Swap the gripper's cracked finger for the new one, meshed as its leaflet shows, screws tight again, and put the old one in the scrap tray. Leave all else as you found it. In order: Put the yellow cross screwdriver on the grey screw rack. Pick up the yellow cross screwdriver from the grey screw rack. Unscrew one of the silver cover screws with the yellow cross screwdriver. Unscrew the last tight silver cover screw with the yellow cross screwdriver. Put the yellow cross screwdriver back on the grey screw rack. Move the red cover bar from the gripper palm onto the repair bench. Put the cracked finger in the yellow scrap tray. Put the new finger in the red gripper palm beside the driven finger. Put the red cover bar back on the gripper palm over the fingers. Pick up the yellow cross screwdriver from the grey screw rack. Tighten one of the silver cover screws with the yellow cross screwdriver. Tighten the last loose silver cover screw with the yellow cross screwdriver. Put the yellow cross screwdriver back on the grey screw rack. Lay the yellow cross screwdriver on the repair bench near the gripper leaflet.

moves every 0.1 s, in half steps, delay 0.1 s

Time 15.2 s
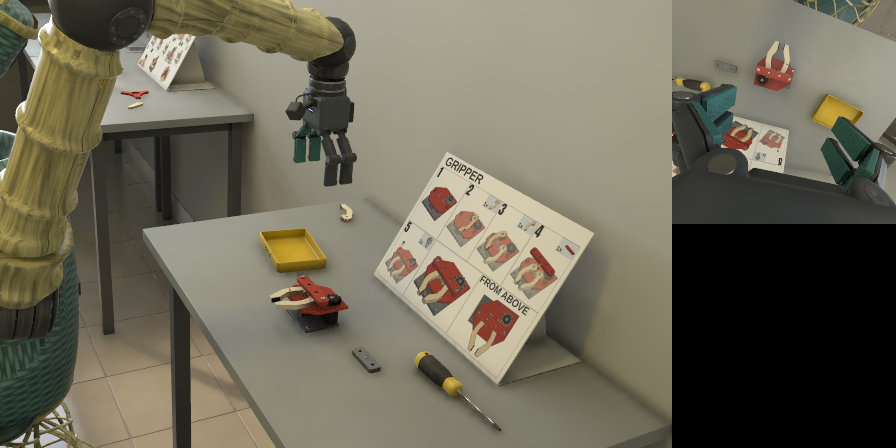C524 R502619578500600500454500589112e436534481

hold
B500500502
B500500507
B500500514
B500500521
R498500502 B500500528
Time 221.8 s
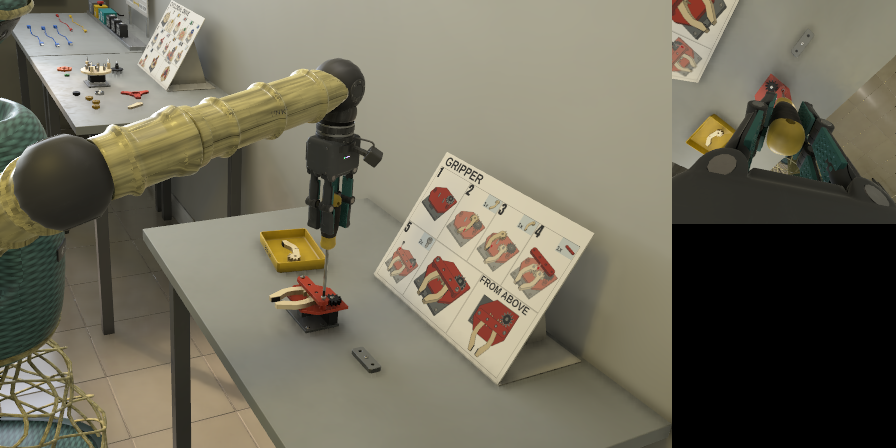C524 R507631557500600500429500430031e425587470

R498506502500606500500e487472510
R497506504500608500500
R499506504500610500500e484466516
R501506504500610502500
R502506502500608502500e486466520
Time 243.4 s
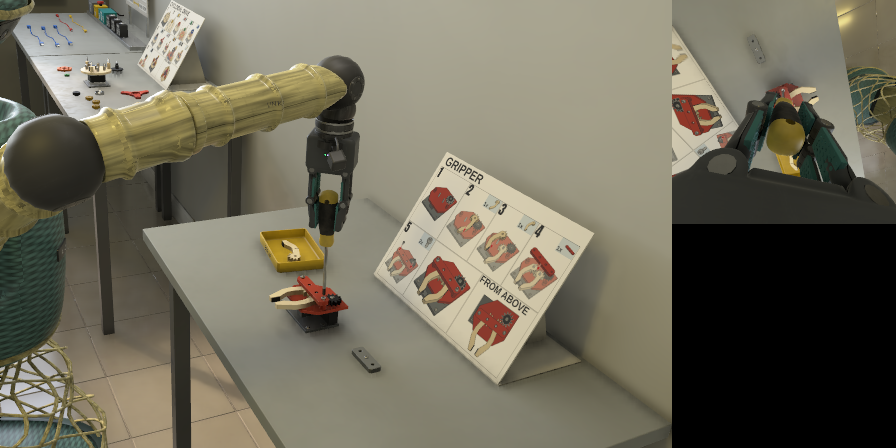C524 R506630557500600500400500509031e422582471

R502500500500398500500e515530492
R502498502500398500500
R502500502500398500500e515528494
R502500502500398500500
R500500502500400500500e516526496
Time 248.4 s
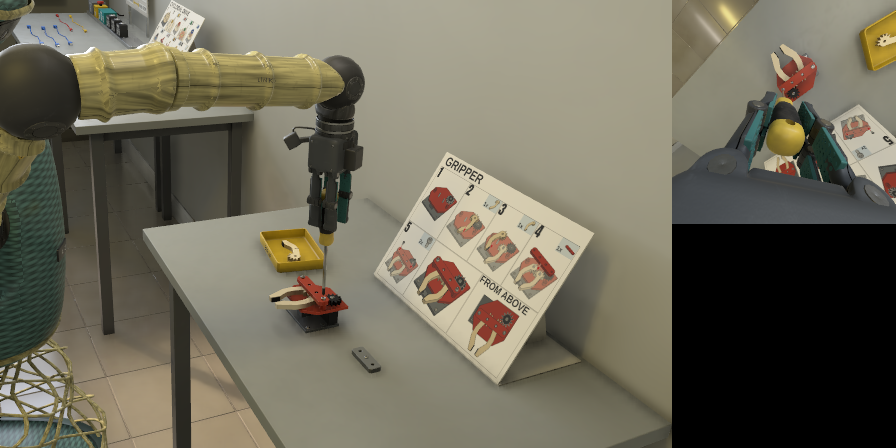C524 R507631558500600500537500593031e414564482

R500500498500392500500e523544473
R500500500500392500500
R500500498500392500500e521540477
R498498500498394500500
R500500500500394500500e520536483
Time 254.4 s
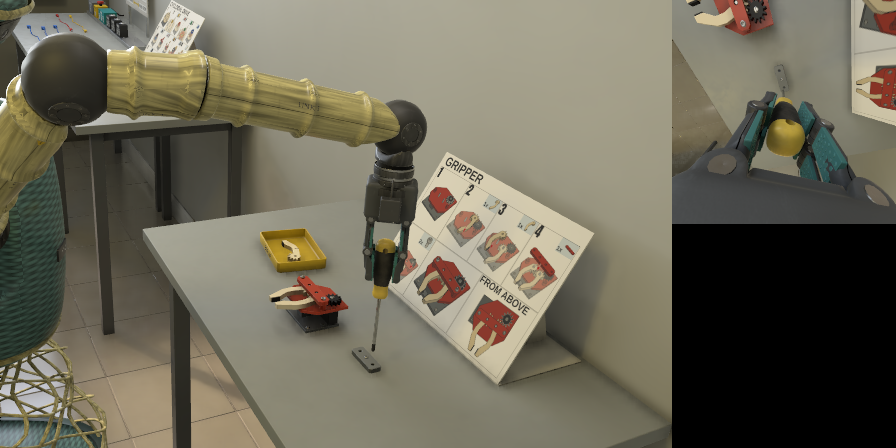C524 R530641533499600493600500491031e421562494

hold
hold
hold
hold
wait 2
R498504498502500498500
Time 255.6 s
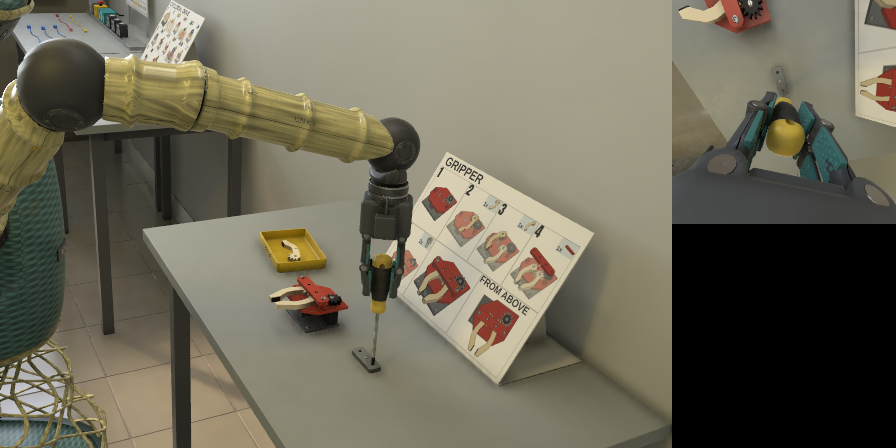C524 R530648533502600495599498490031e420563492

R501504520486500502500
R500504518488500500500
R499502510494500501500
R501502504e504504499
Re503506494
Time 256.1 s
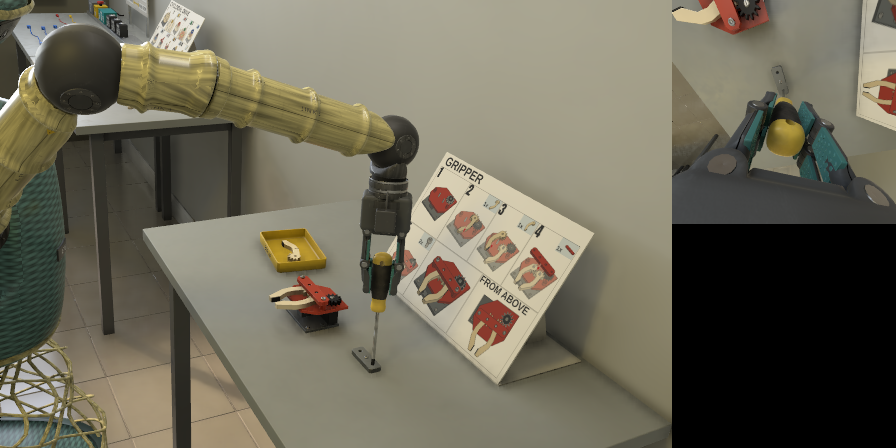C524 R530649537501599484600498490031e423560501

R500502502
hold
hold
R500502500500500500524
hold
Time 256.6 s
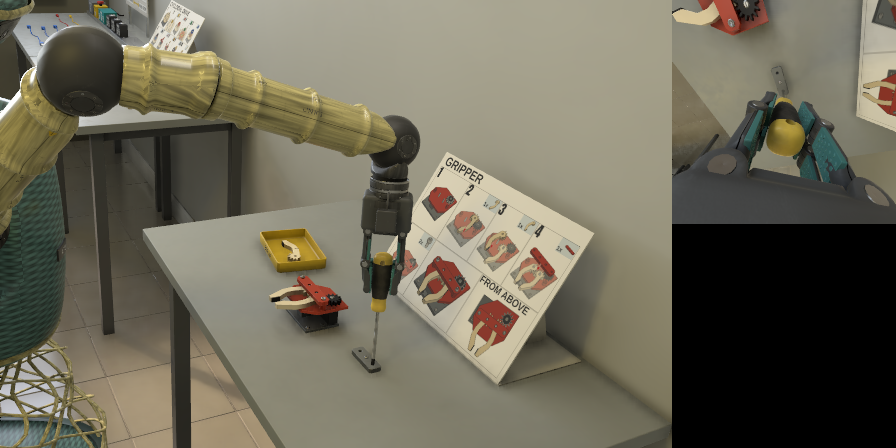C524 R530649537500599484600498490031e423561500

R500500500
hold
R498498500502500500500
R500500498510500499500
R499500496518500498500
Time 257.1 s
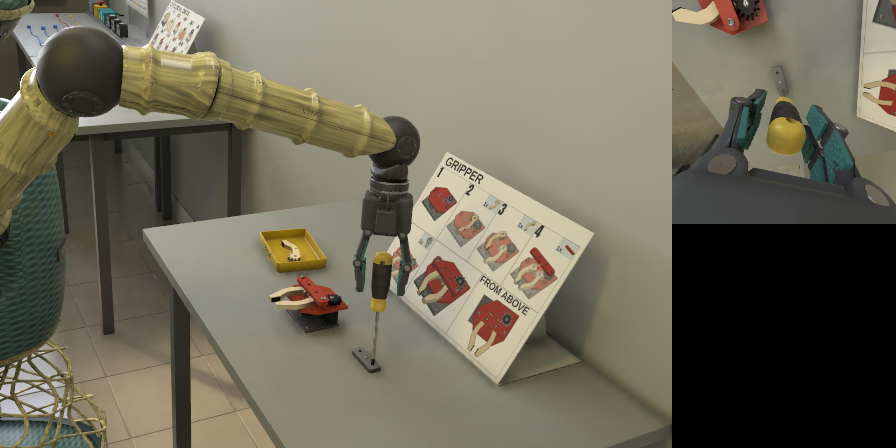C524 R530650537500599484600498490055e423561500

R499502494530500498500
R499502496540498497500e484546411
R499502494546500496500
R501502490548500496500
R499502492548500496500e481570406
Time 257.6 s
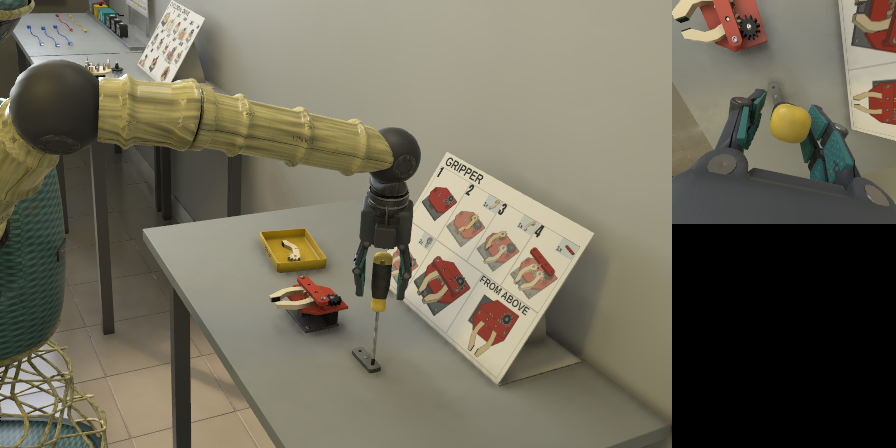C524 R530650536502600509600498491055e419570482

R499504492548500498500e482578408
R499504490548500498500e483578418
R499502492544500496500e484576427
R497500496534500496500e487562445
R498500498524500497500
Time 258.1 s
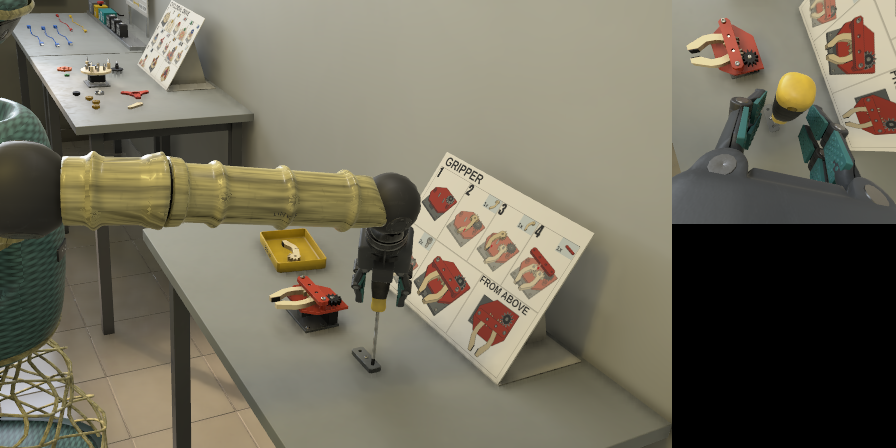C524 R530651533505586550599500490055e415589460

R500500500514500500500
hold
hold
hold
R498498502500500498460
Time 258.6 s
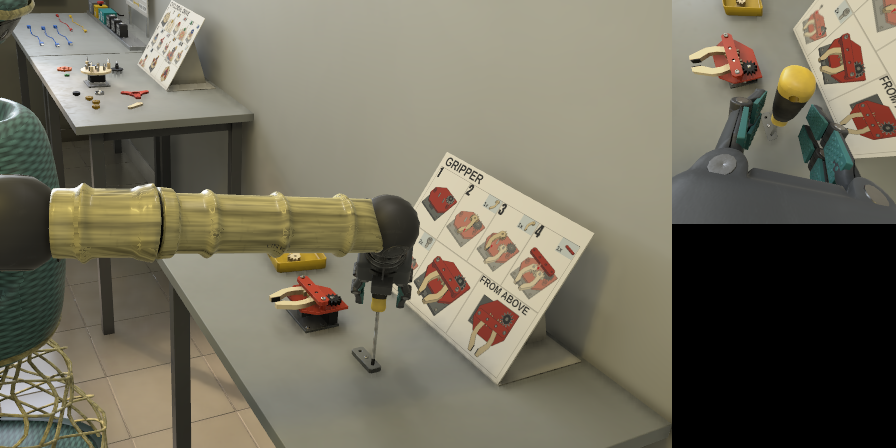C524 R530651533506578563599500490055e414595455

R498498502500500500460
R500498502500500500460
R500500502500498500460
hold
hold
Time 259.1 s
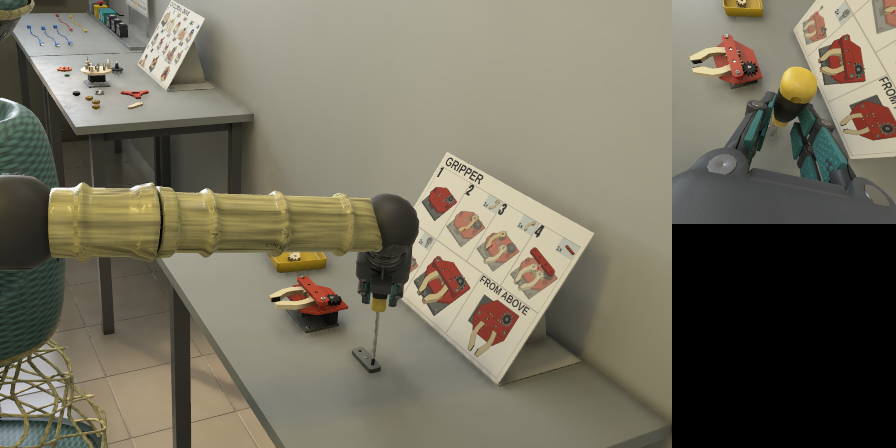C524 R530651533506577563600500490031e414595455

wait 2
R501488504
R501476504
R501458506
R501454504496500499500
R507460505485496492500
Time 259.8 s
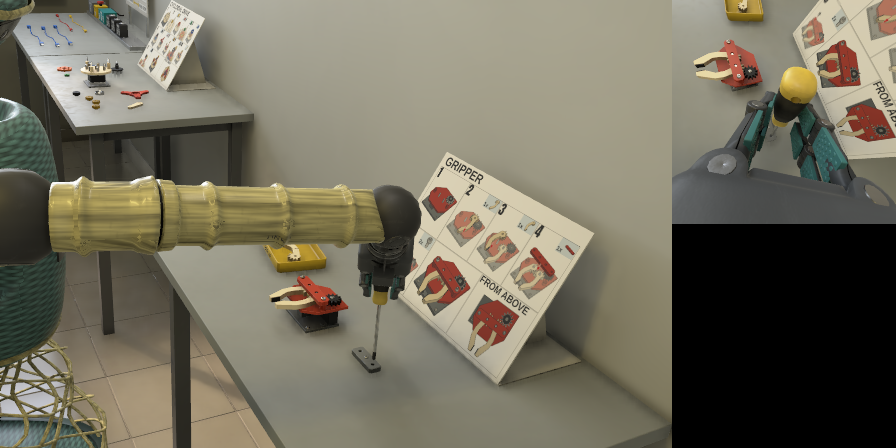C524 R530646533506577563600500491031e414593456

R515472508472492486500
R523494509461488483500e516452548
R527512508455484482500e521454556
R531526506453484482500e523452564
R531530504451484482500e523452568
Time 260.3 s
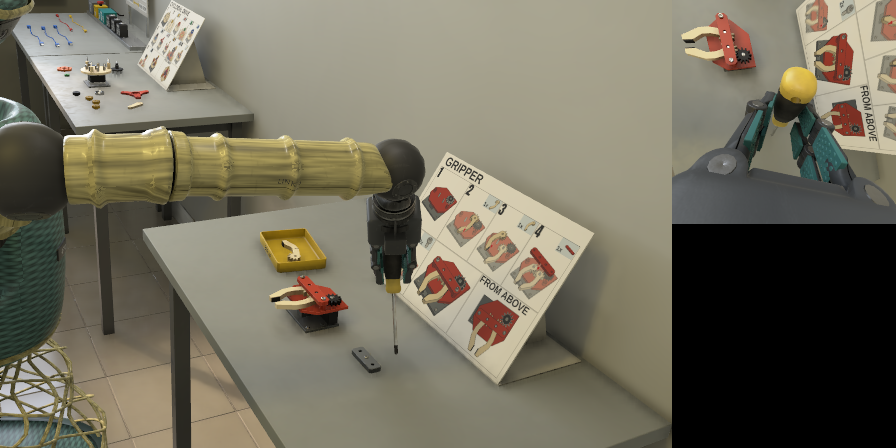C524 R534641535511589545599488499031e416581467

R531536502449482482500
R532540496450480484500
R535546491450480486500
R537550487448482489500e535474582
R538552483446482491500e539482584
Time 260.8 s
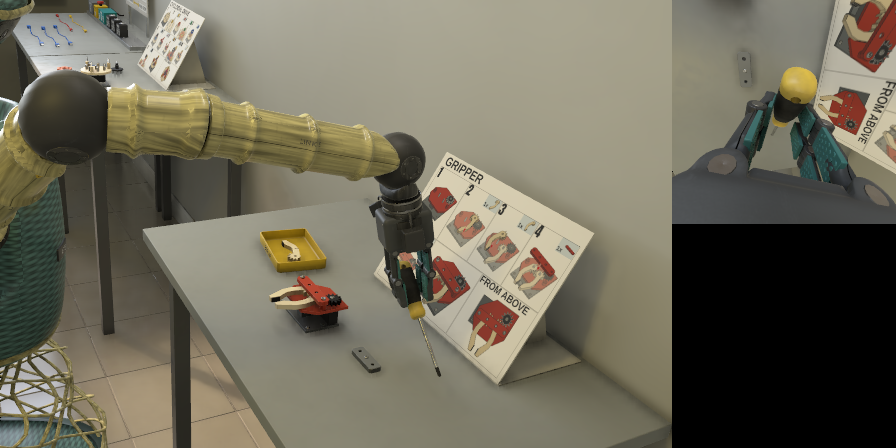C524 R544652534522598501594479527031e424570486

R537554475447482493500e542488585
R538556469449482495500e544494587
R540556465449484497500e546502587
R534558469457488498500e546512577
R525562478467490498500e540520559
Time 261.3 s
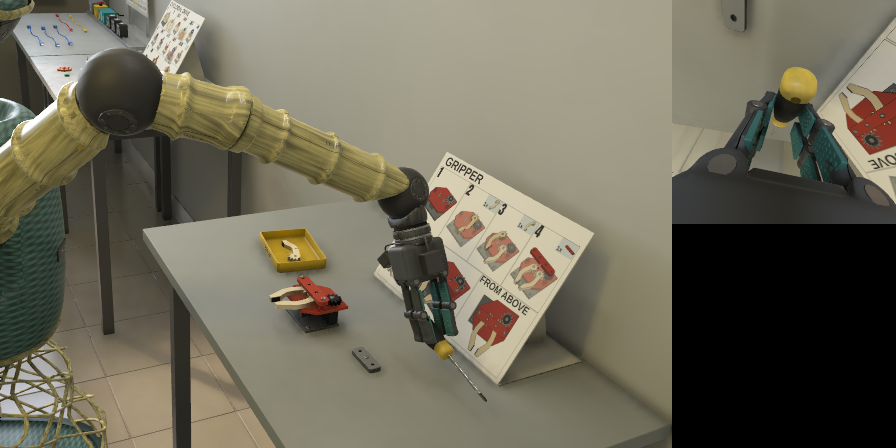C524 R554667526530587460587492549031e435568508

R513558488482494500500e531522534
R504548497
R498530498
R498518500
hold
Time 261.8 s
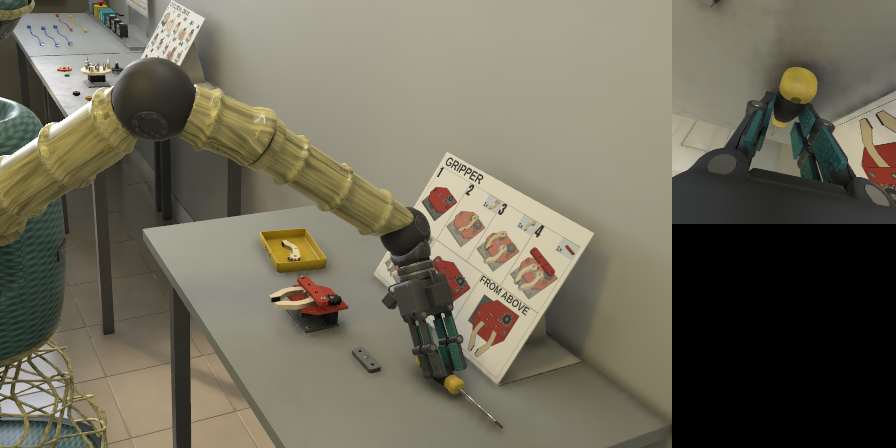C524 R558681523532580449584500554031e442573517

R500502502
R498502500
hold
hold
R500498500
hold
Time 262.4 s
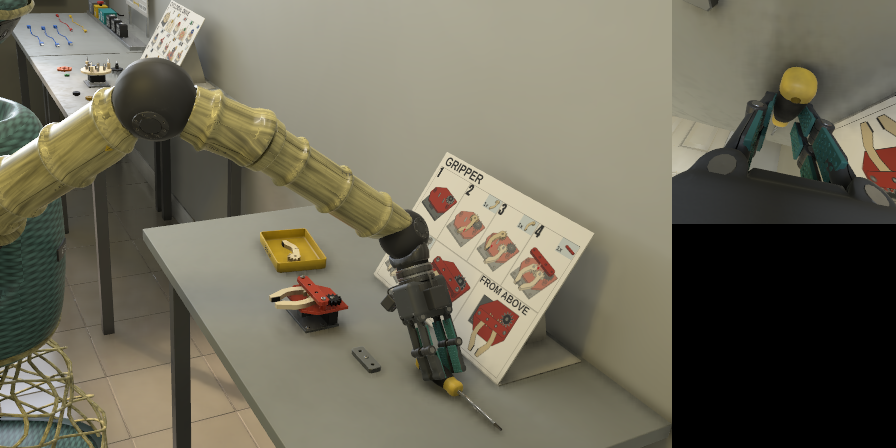C524 R558681523533580449584500554031e442573517

hold
hold
R500500502500500500531
hold
hold
